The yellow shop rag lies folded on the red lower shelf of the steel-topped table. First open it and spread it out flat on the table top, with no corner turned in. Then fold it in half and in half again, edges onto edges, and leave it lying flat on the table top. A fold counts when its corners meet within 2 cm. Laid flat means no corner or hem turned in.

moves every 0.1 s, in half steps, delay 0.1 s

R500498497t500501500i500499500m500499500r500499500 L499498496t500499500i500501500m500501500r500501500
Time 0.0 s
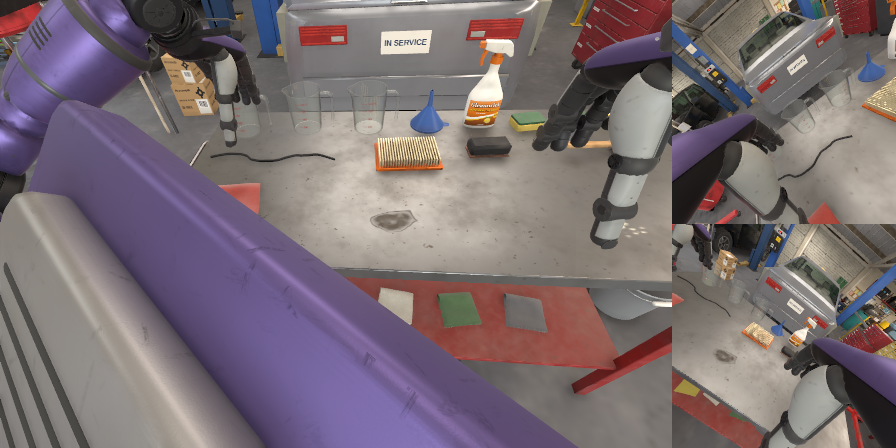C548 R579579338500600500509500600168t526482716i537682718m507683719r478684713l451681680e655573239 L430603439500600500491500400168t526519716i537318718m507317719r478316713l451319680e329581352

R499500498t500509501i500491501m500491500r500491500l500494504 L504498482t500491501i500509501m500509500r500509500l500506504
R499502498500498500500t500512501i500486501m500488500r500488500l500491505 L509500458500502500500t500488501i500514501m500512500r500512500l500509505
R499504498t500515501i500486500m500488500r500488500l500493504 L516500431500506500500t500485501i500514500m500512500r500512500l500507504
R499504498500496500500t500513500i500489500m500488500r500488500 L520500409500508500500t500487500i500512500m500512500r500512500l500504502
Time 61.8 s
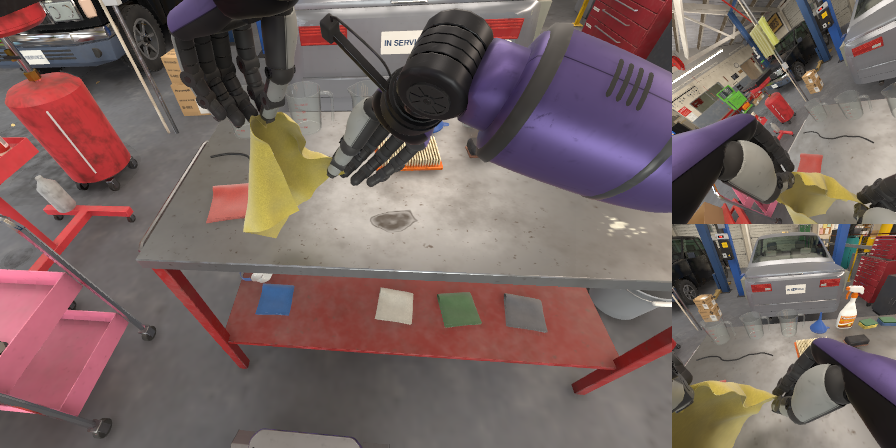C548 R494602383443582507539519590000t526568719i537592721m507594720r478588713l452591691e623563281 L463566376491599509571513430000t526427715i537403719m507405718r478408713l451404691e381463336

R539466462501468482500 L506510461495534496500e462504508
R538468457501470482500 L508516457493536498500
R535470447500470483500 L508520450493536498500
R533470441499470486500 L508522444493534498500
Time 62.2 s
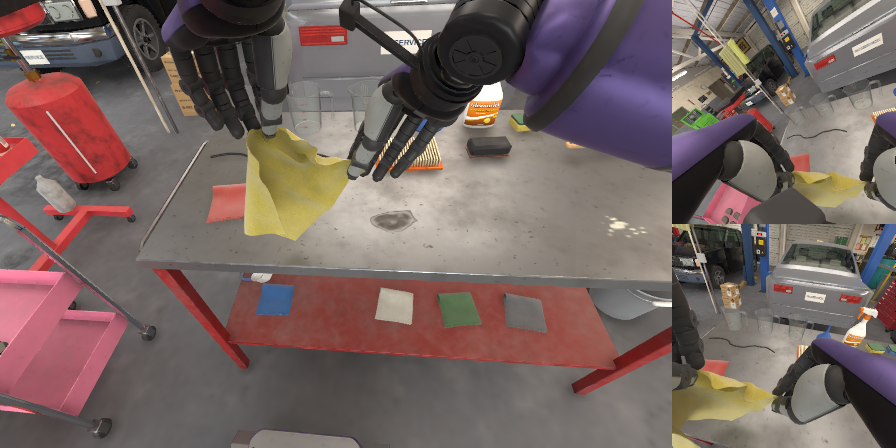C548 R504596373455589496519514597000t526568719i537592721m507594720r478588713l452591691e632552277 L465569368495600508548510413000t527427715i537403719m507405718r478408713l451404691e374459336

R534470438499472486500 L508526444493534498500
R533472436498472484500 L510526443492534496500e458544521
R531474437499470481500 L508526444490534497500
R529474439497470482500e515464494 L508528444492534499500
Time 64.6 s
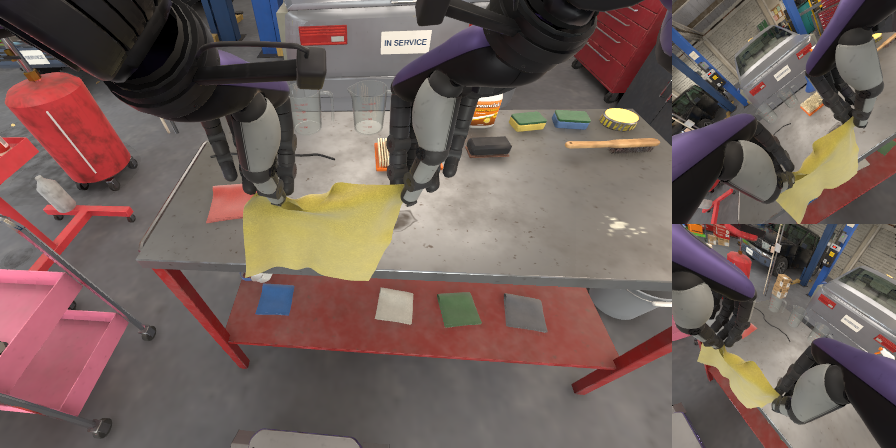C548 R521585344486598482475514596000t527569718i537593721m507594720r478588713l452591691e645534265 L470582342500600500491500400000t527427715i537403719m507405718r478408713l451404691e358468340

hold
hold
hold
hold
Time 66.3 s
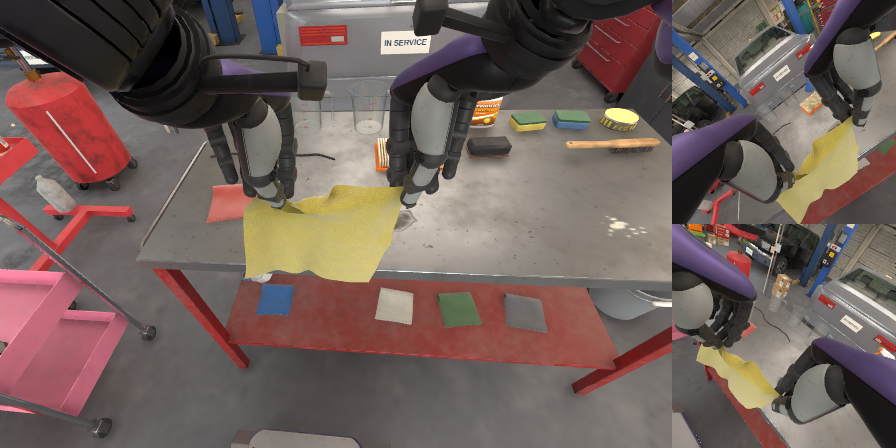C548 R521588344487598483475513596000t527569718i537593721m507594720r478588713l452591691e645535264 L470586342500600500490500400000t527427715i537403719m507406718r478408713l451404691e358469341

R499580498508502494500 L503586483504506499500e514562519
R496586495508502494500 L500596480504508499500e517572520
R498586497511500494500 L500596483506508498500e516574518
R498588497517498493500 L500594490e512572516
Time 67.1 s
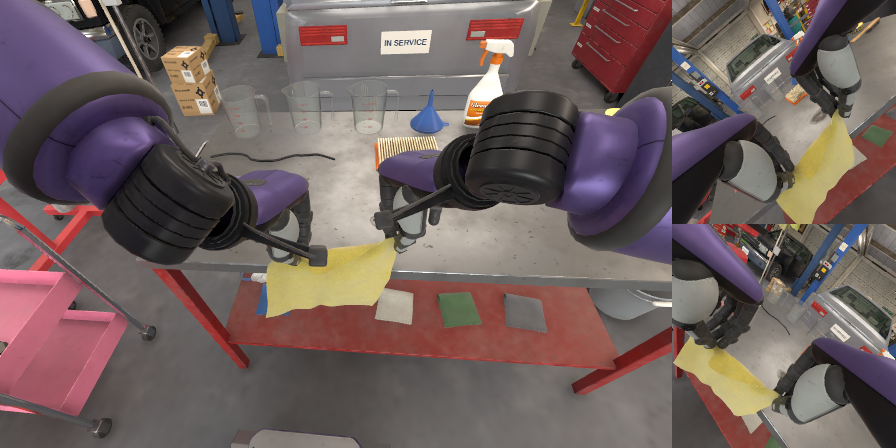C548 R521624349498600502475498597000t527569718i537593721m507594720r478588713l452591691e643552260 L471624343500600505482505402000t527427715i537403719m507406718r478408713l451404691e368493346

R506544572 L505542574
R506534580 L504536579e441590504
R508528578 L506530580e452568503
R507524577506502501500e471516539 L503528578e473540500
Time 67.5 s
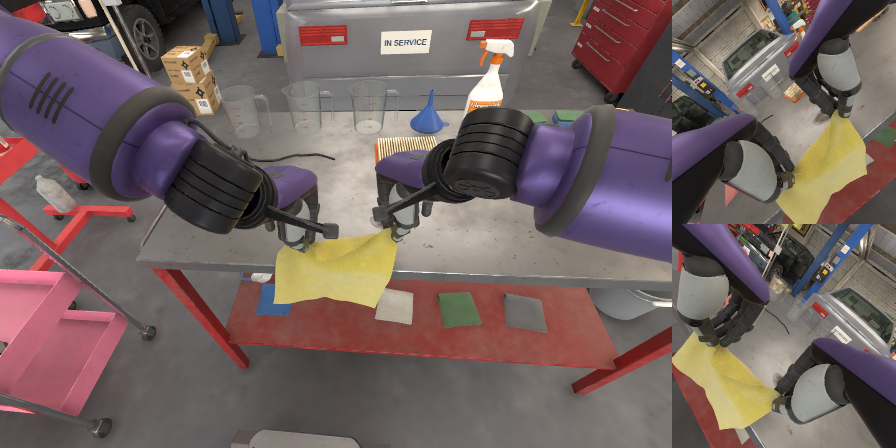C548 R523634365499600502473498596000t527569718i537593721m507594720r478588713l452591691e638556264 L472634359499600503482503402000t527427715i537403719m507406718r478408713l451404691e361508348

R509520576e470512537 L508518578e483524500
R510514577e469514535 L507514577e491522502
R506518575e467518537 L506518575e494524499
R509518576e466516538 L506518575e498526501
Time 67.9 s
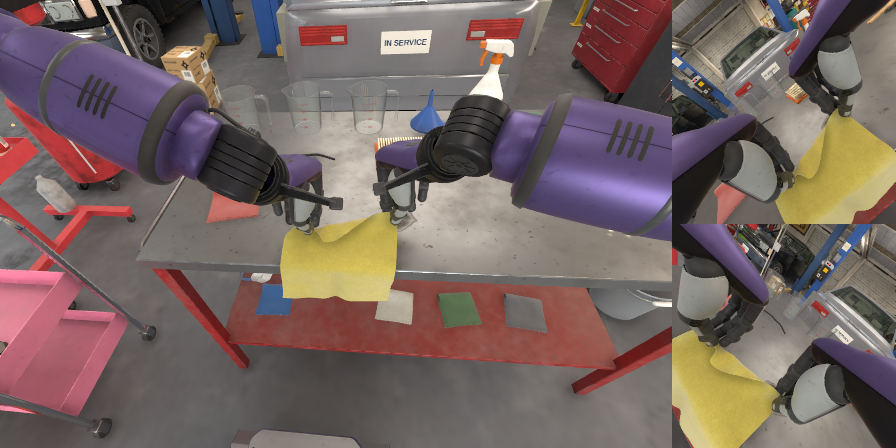C548 R524639382499600502473498596000t527569718i537593721m507594720r478588713l452591691e633558271 L473639376499600503482503402000t527427715i537403719m507406718r478408713l451404691e358512348

R507516574e464516539 L506516575e502526499
R508514571e463516537 L505514571e504528502
R506512565e463516537 L505510568e507528500
R505510561e463516534 L505510561e510528500
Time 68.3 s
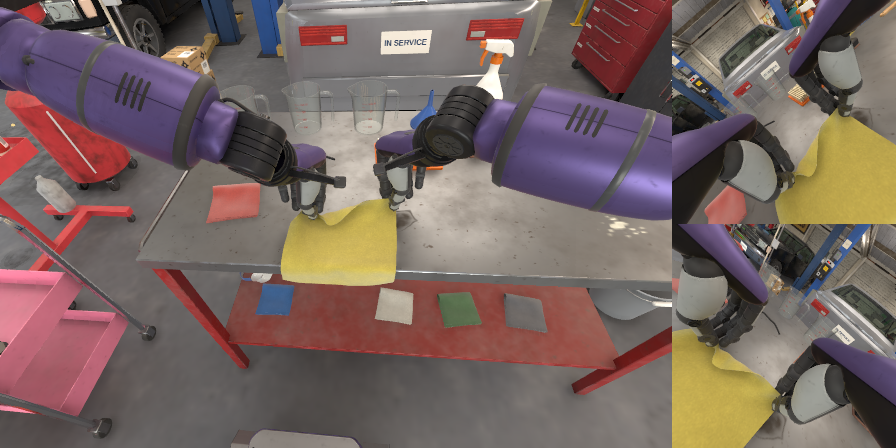C548 R526643399499600501473498596000t527569718i537593721m507594720r478588713l452591691e627559279 L475644392499600503482502402000t527427715i537403719m507406718r478408713l451404691e359515348

R507510557e465514533 L504510556e512528499
R505508554e464512532 L505508554e514528499
R505508551e464512532 L505506551e516528498
R503508545e463512530 L503506548e517526500
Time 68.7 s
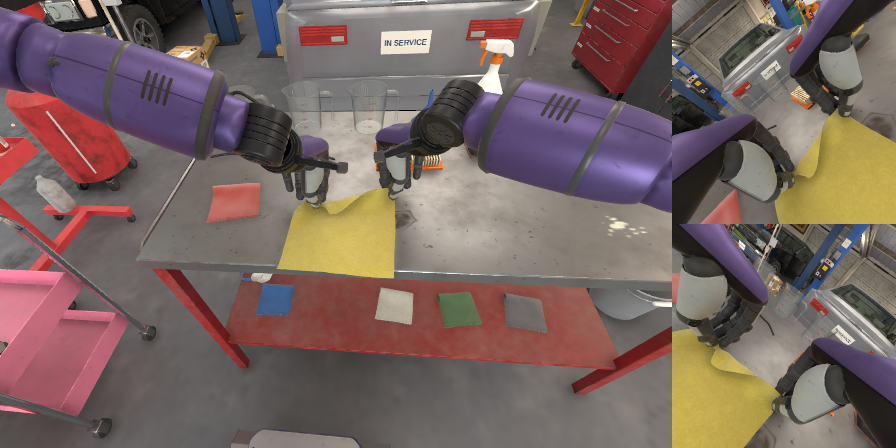C548 R527646411499600502474498596000t527569718i537593721m507594720r478588713l452591691e622560285 L476647405500600503482503402000t527427715i537403719m507406718r478408713l451404691e361517348

R506506538 L502506540
R502500523 L502500523
hold
hold
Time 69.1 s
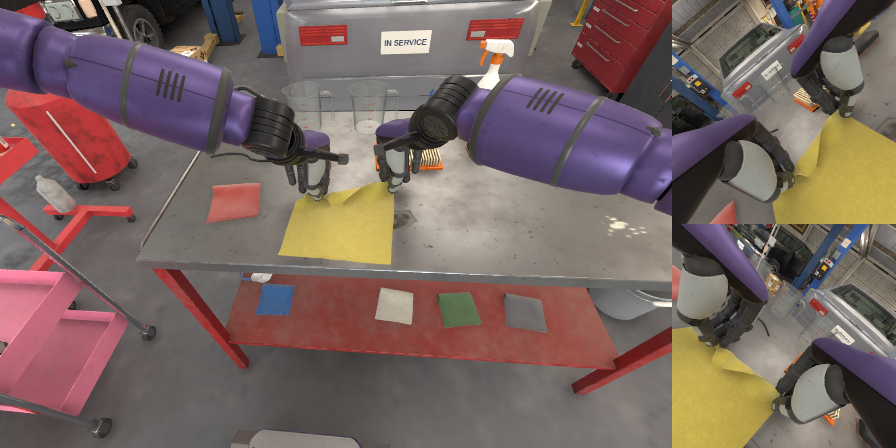C548 R527648419499600503474497596000t527569718i537593721m507594720r478588713l452591691e617560289 L477648412500600503482503402000t527427715i537403719m507406718r478408713l451404691e363519348

hold
R500500497503500500500
hold
L499500498
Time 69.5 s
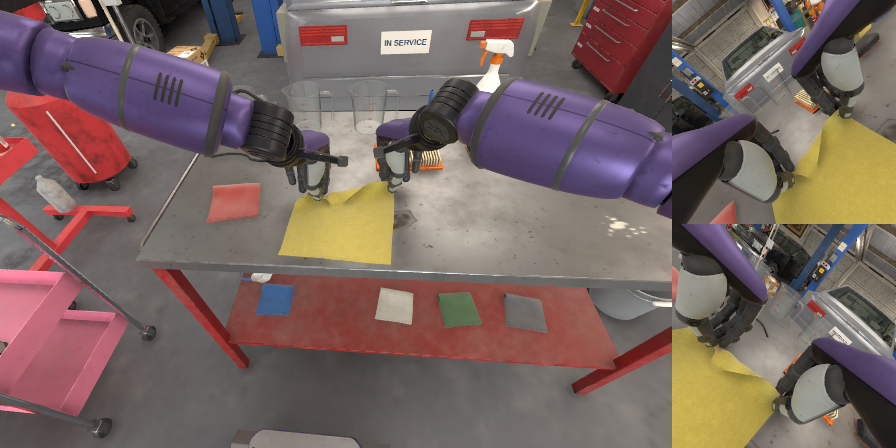C548 R527648419499600505474495596000t527569718i537593721m507594720r478588713l452591691e618561288 L477648412501600505483505402000t527427715i537403719m507406718r478408713l451404691e362519348

L499500498
hold
R499498498 L499498498
hold
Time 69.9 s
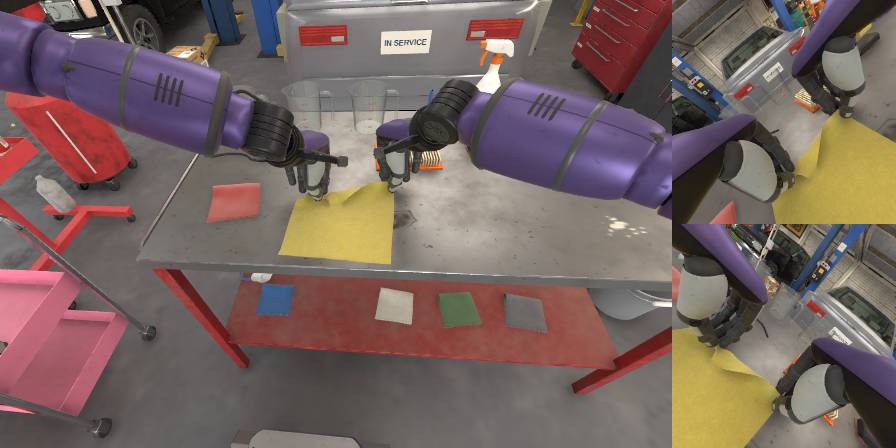C548 R527648419499600505474495596000t527569718i537593721m507594720r478588713l452591691e618561288 L477648413501600505483505402000t527427715i537403719m507406718r478408713l451404691e362520348

hold
Rt502524491i499486494m501494496r500502500l499503500 Lt501488496i499510496m500502499r500498500l500498500
Rt501507496i500500497m500505498r499512501l499510501 Lt500502499i500499498m500493500r500489501l499490501
Rt500486500i500514500m500513499r500520501l499522501 Lt500518502i500487500m500484501r500479501l500482500
Rt499478501i499520499m500513499r500526501l500517500 Lt499524503i500484501m500484501r500485499l500485500
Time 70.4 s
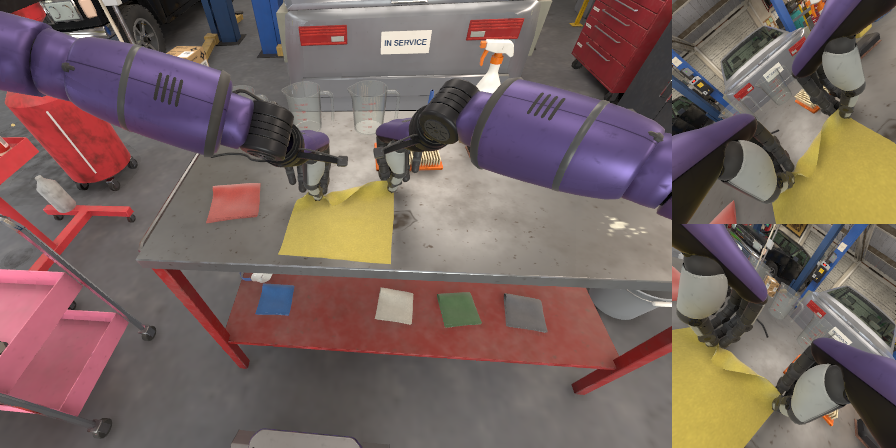C548 R527648419499600505474495596000t527570718i537594721m507595720r478589713l452593691e618561288 L477648413501600505483505402000t527427715i536403719m507405718r478407713l451403691e362520348

Rt499476501i499519499m500516500r500516499l499517499 Lt499522503i500484501m500486501r500488499l501488499
Rt499489500i500510499m500510500r500508499l501509499 Lt500510501i500493500r500494500l501492500
R500498497 Li500498500
Rt500501500
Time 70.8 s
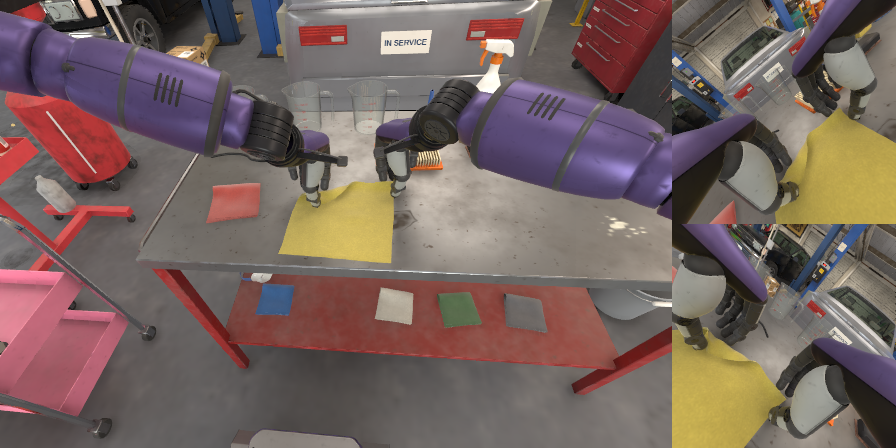C548 R527648419499600505474495596038t526549718i536614719m507612719r478615713l451616691e618561288 L477648413501600505482505402037t526450717i537386719m507387719r478388712l452384691e362520348

Lr500499500
Rm500499500
R500496500 L497498502
R499492506 L492496513
R500490510 L488496524
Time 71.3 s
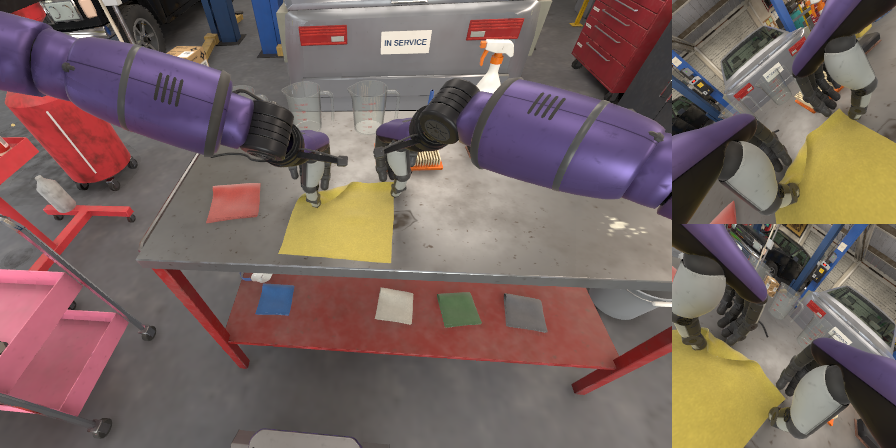C548 R527648419499600505474495596040t526549718i537615720m507615719r478616713l452619691e618561288 L476648413501600505482505402040t527451717i537385719m507385719r478384713l452380691e362520348

R501488512 L484496532
R503486510 L481496539e510512500
R503484510 L478496544e510512500
R503484510 L477496547e503518498
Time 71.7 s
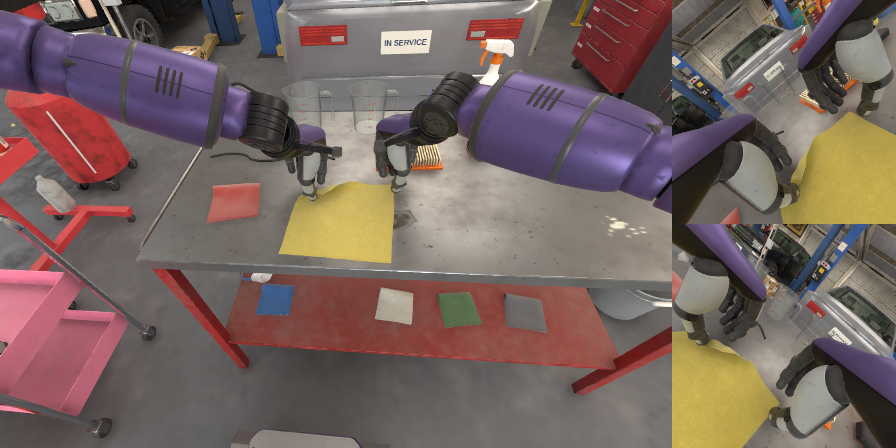C548 R528646422499600505474495596040t526549718i537615720m507615719r478616713l452619691e617560290 L473648420500600504482504402040t527451717i537385719m507385719r478384713l452380691e361519348

R502484513 L477494547e506522498
R502480506 L476490542e503518498
R503474498500502500500 L477480537502504499500e503510500
R503458480499506498500 L479456515502510499500e486490501
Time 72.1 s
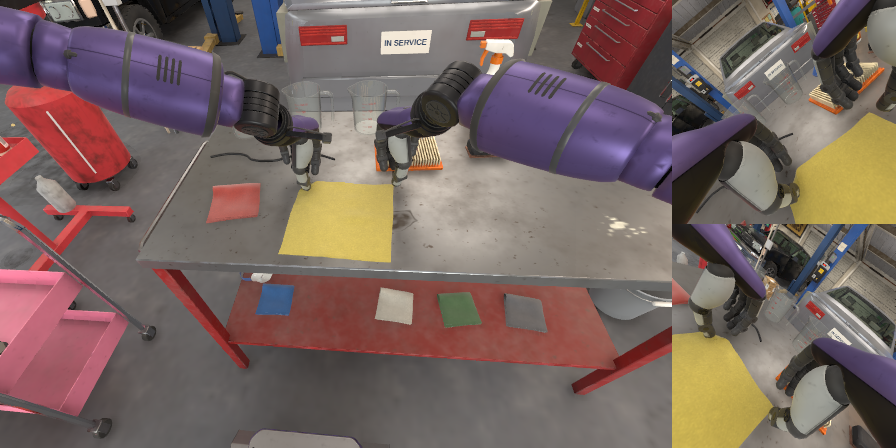C548 R528643425499600504474495596040t526549718i537615720m507615719r478616713l452619691e616558291 L468648431500600503482503402040t527451717i537385719m507385719r478384713l452380691e360519348

R498440454496508498500 L484428485500518500500e467464499
R495426436496508498500 L486410463500522500500e463454500
R498426430494508499500e497490510 L486408458497524502500e463452497
R501442440492506499500e504476509 L489424461494520502500e473460497
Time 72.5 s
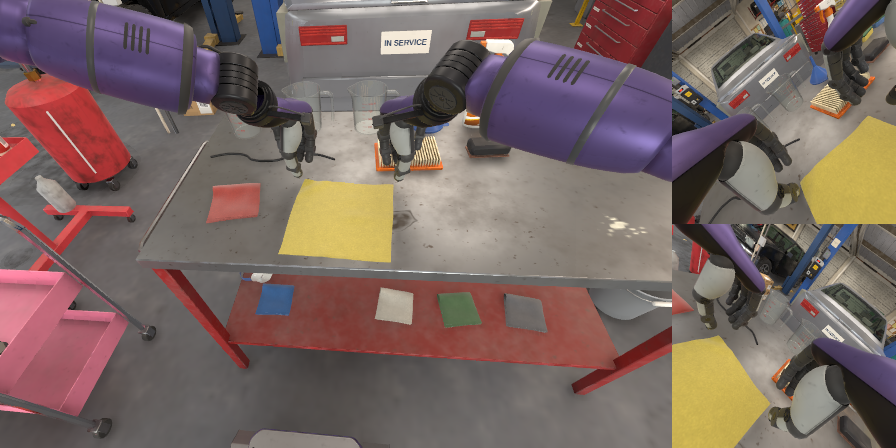C548 R529633419499600504479496598040t526549718i537615720m507615719r478616713l452619691e622554288 L465637431501600503472503404040t527451717i537385719m507385719r478384713l452380691e350509348

R500460456490504500500 L491442474492516503500
R500474473489502498500 L491466482492510503500
R497488485492500499500 L497484490
R499496496
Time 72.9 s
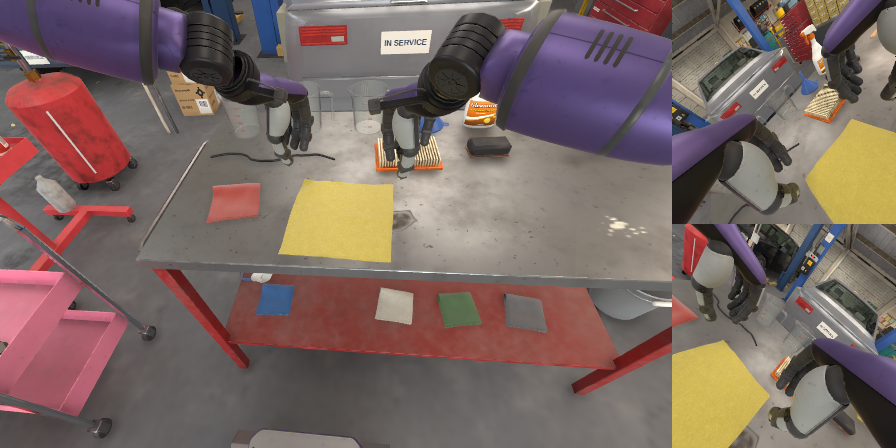C548 R529621407499600503485497599040t526549718i537615720m507615719r478616713l452619691e626550286 L463622425500600502459502409040t527451717i537385719m507385719r478384713l452380691e342499346

L500500497497500500500
hold
L498498497
hold
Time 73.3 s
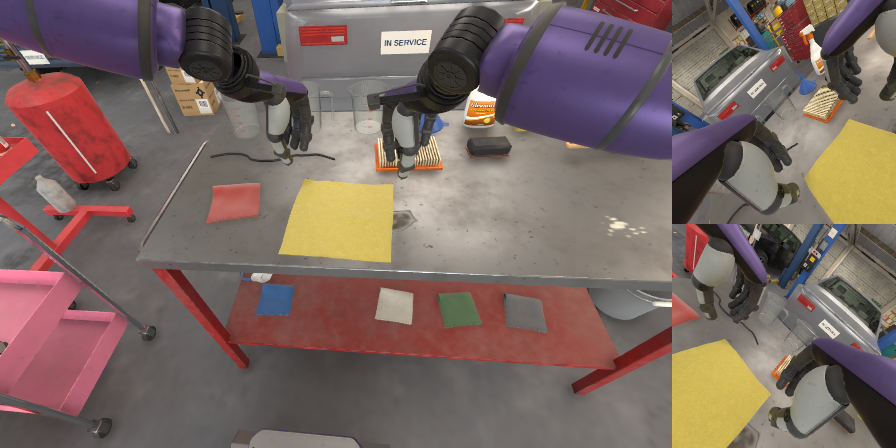C548 R529621406500600500485500599040t526549718i537615720m507615719r478616713l452619691e625549287 L463621424500600500458500409040t527451717i537385719m507385719r478384713l452380691e342499346

L499498496
R499496496 L500498493
L498496494
hold
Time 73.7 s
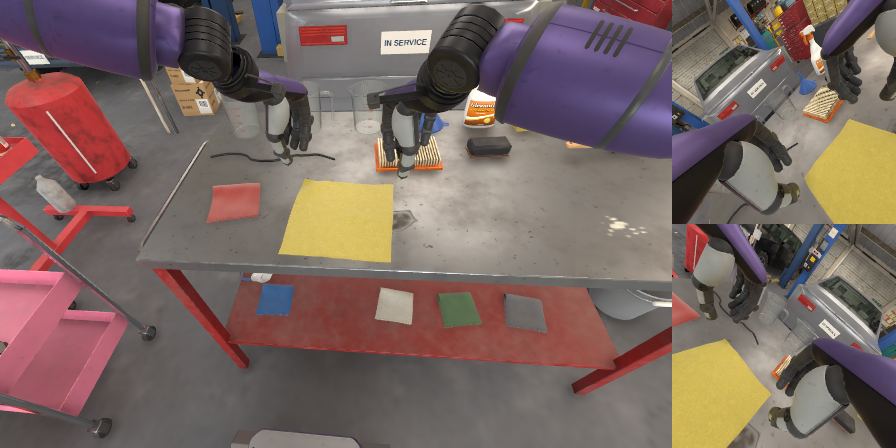C548 R529620406500600500485500599040t526549718i537615720m507615719r478616713l452619691e625549287 L463621424500600500458500409040t527451717i537385719m507385719r478384713l452380691e342499346

R499498498
hold
L499504496
L502520489497500502500
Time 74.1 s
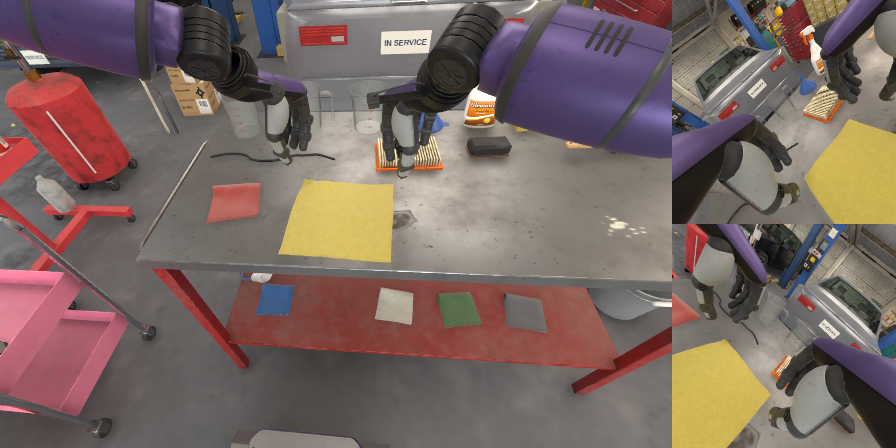C548 R529620406500600500484500599040t526549718i537615720m507615719r478616713l452619691e625549287 L462620424500600500458500409040t527451717i537385719m507385719r478384713l452380691e342499346

L506540481495498504500
L510564473492496503500e546546508
L511578467491496504500
L509576471494498505500
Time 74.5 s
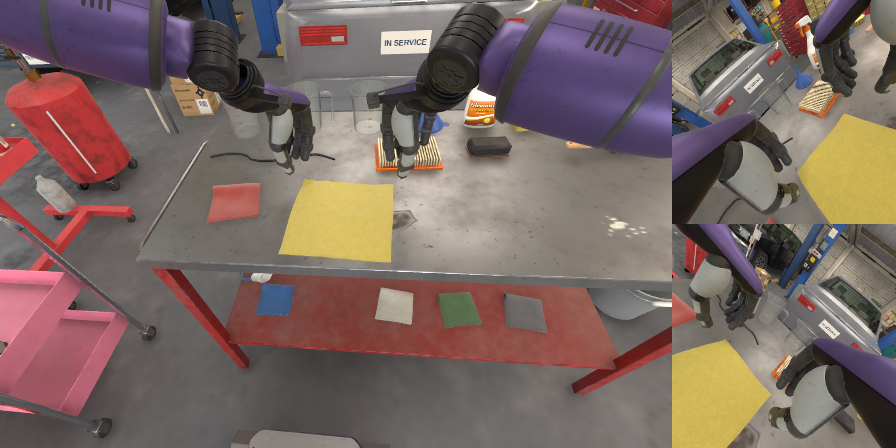C548 R529620406500600500485500599040t526549718i537615720m507615719r478616713l452619691e625549287 L463629420499600495459495409040t527451717i537385719m507385719r478384713l452380691e345503347

L506566478495498504500
L500550490498498501500
L494536499
L492522509e503554498
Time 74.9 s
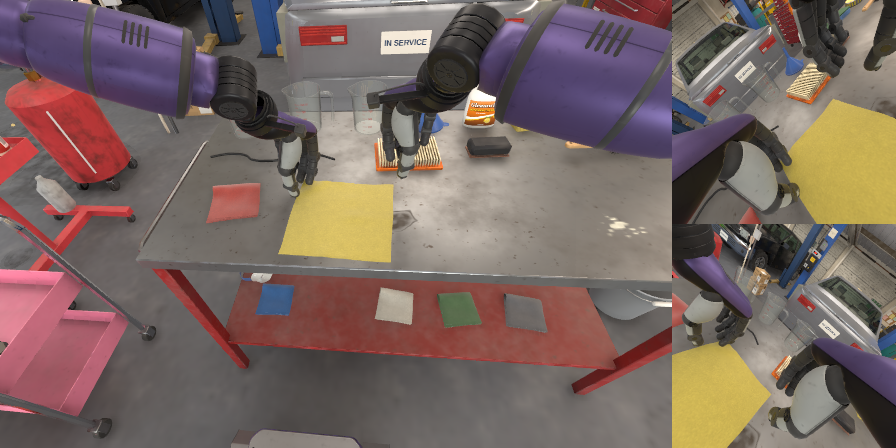C548 R529620406500600500485500599040t526549718i537615720m507615719r478616713l452619691e625549287 L465644416495599490461489409040t527451717i537385719m507385719r478384713l452380691e351512348

L488514511e498556497
L487506512
L485504513
L488498514
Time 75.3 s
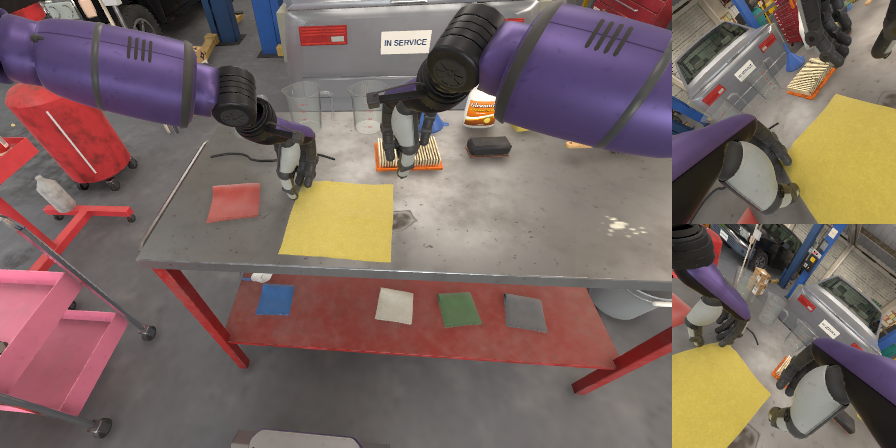C548 R529620406500600500484500599040t526549718i537615720m507615719r478616713l452619691e625549287 L462648419495599490461489409040t527451717i537385719m507385719r478384713l452380691e349518347

L488498511
L490496507
L494492505
L496476501
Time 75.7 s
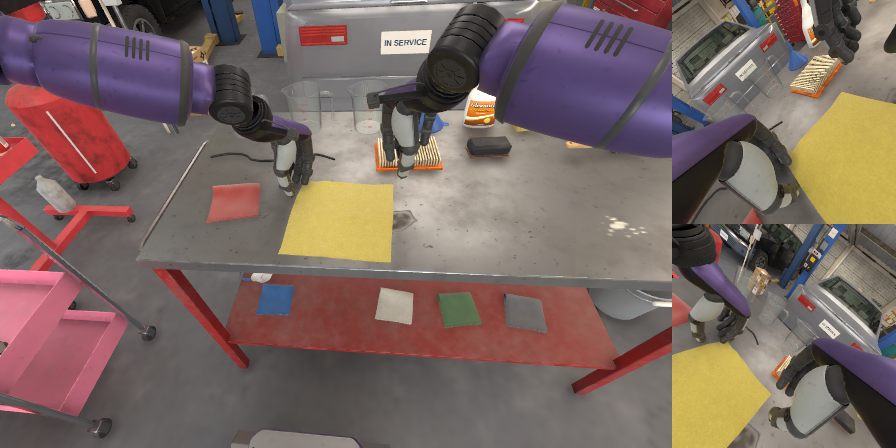C548 R529620406500600500484500599040t526549718i537615720m507615719r478616713l452619691e625549287 L460648422496599490461489409040t527451717i537385719m507385719r478384713l452380691e348519347

R498498494 L498460494
R487504479 L502446479e506480501
R478510464 L505444459503500500500
R471518454502502499500 L509452434506500498500
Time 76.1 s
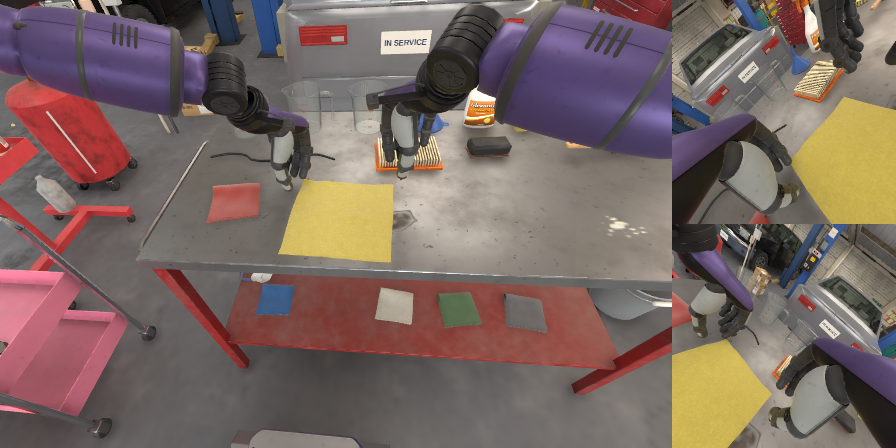C548 R528620405500600500484500599040t526549718i537615720m507615719r478616713l452619691e625549286 L460641421497600491461490408040t527451717i537385719m507385719r478384713l452380691e345514347

R468520449 L512464412506500498500e486492498
R465520449 L510474406506500498500e492496499
R468520449 L511476410503502500500e500498500
R471520454497500500500 L508484427500502503500e507498502
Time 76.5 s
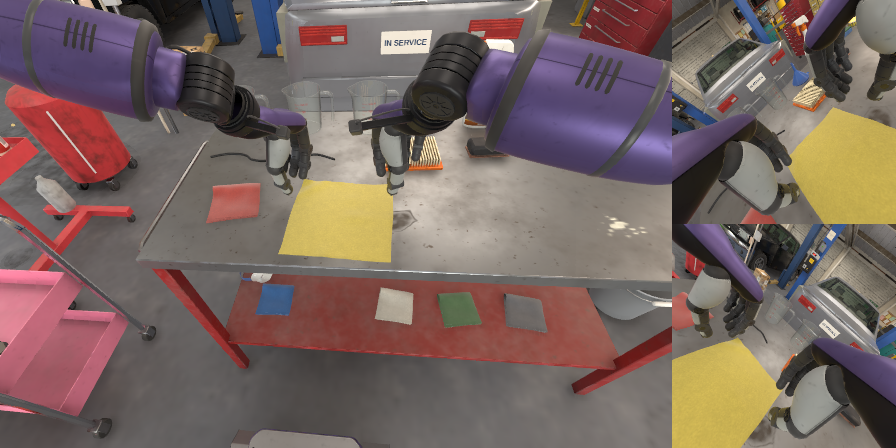C548 R521624395500600502486498599040t526549718i537615720m507615719r478616713l452619691e626553284 L462631406501600500462501407040t527451717i537385719m507385719r478384713l452380691e337509346

R477514465 L506490448497502502500
R486508478 L501498472
R495502494497500500500 L499502488
hold
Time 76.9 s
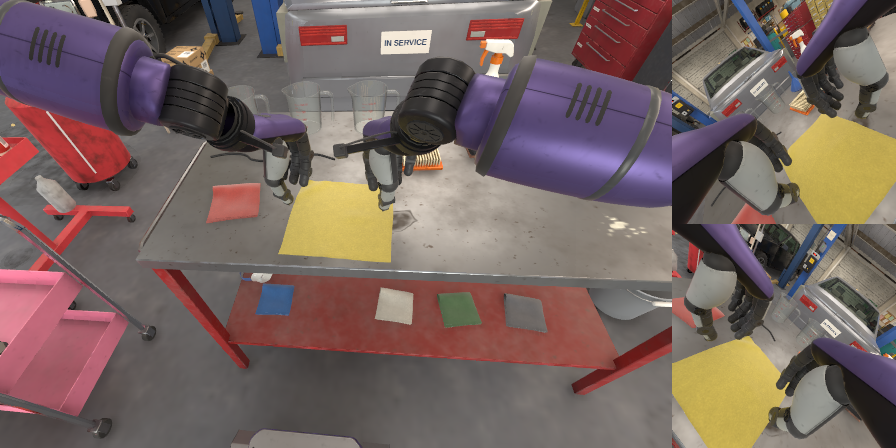C548 R516628387500600502486498599040t526549718i537615720m507615719r478616713l452619691e625557283 L464628395502600503462504408040t527451717i537385719m507385719r478384713l452380691e336508346

hold
L499508518497500502500
L498520544495500504500
L497536570491500504500e536522506
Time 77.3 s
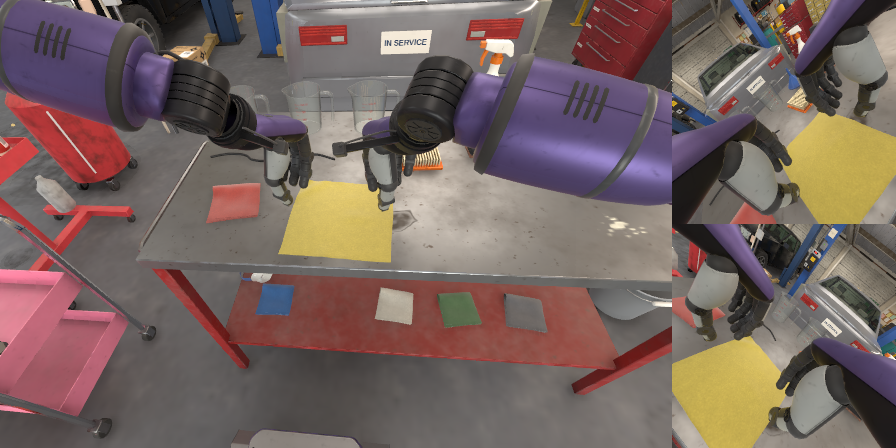C548 R516628388500600501486499599040t526549718i537615720m507615719r478616713l452619691e625557284 L464629395501600501461501408040t527451717i537385719m507385719r478384713l452380691e337508346

L496542585490500503500e548530507
R499498498 L497540587493500500500e549538506
L492542573497498500500
L492536553504498499500
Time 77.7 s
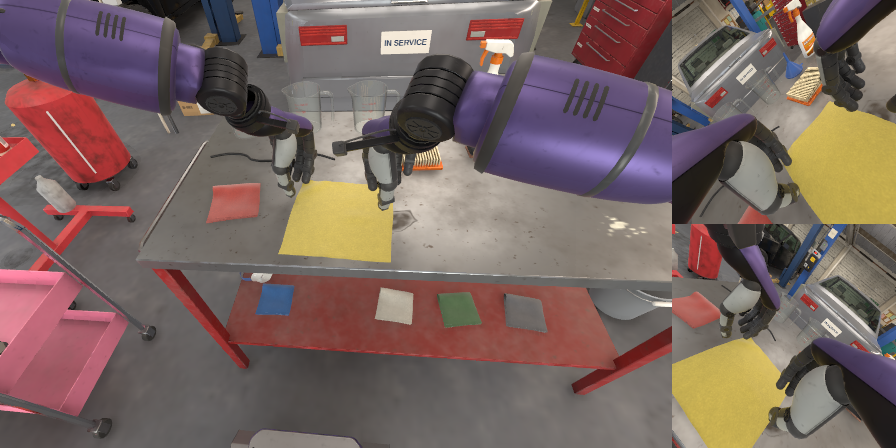C548 R516628388500600500486500599040t526549718i537615720m507615719r478616713l452619691e625556284 L463639413495599489460488409040t527451717i537385719m507385719r478384713l452380691e346511347

L490534527
R499498496 L489530513
L488522511
L487512512
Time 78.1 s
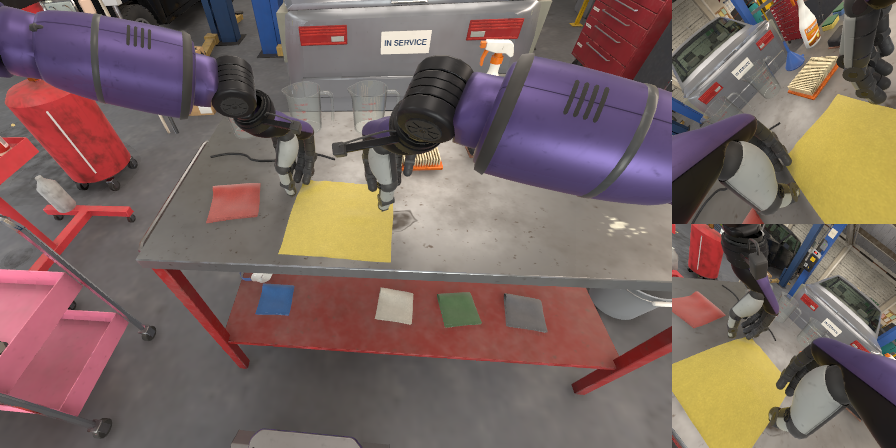C548 R516628388500600501486499599040t526549718i537615720m507615719r478616713l452619691e625556284 L461647421495599488460487409040t527451717i537385719m507385719r478384713l452380691e349518347

L488506511
L488502511
L488500511
L490498507
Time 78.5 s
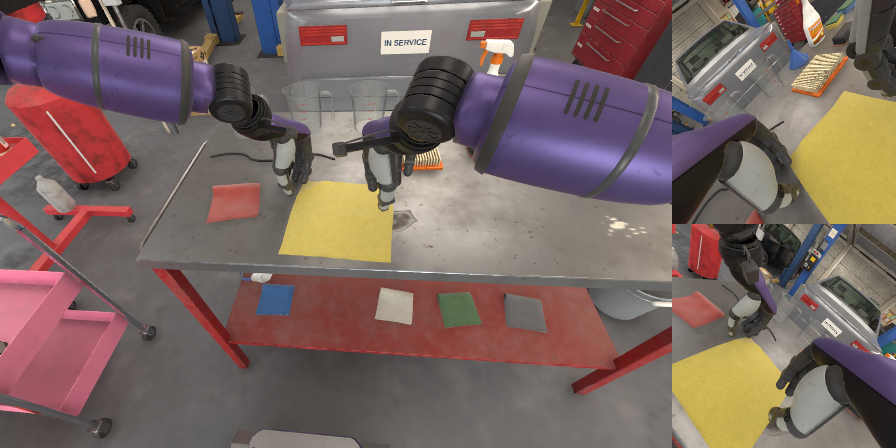C548 R516628388500600501486499599040t526549718i537615720m507615719r478616713l452619691e625556284 L459649424496599490461489409040t527451717i537385719m507385719r478384713l452380691e348519347

hold
hold
hold
hold
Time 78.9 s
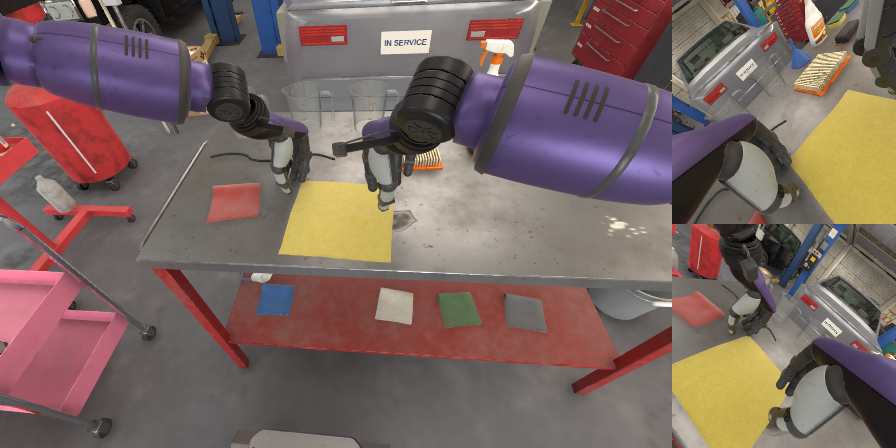C548 R516628388500600501486499599040t526549718i537615720m507615719r478616713l452619691e625556284 L458649426496599490461489409040t527451717i537385719m507385719r478384713l452380691e347520347

L499494498
L498478497e516502501
L500458493e514488502
L504444472502500499500e504480502
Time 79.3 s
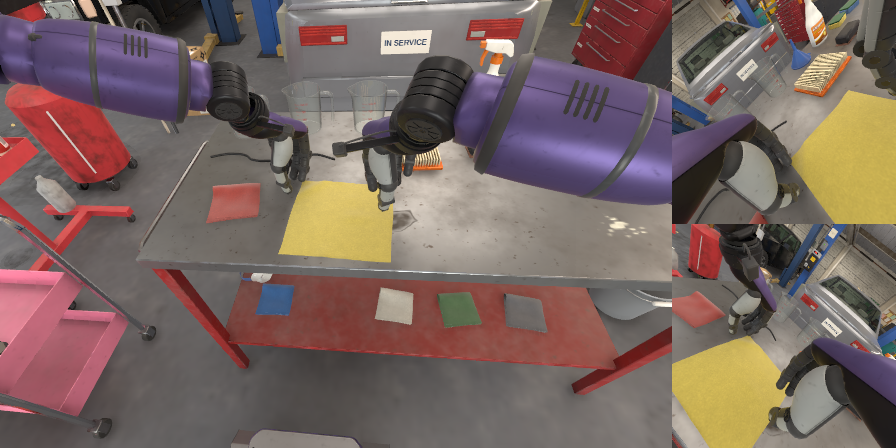C548 R516628388500600501486499599040t526549718i537615720m507615719r478616713l452619691e625556284 L458648426496599490461489409040t527451717i537385719m507385719r478384713l452380691e347518347

L508442447504500499500
L511454420506500498500
L516464404506500498500e486492498
L515474399503500500500e500494500
